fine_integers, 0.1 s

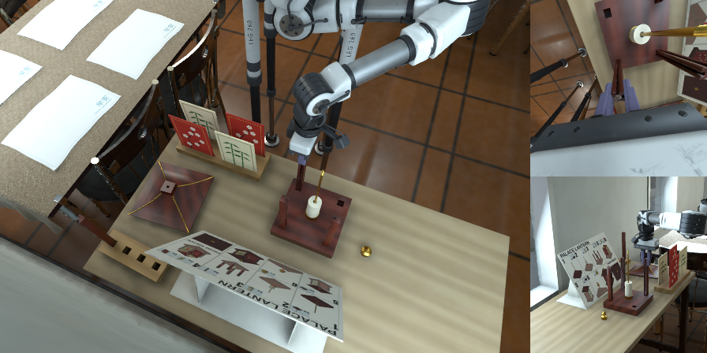R 536 80 214, 0 0 -100, 98 -19 0, 17. Base. Camera 995 98 929, -47 -12 -88, -21 98 -3
53588,7975,21417,24273,19928,13,1750,0,0,0

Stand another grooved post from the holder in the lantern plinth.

53590,7974,20817,24309,19911,6,49,-1,1,0
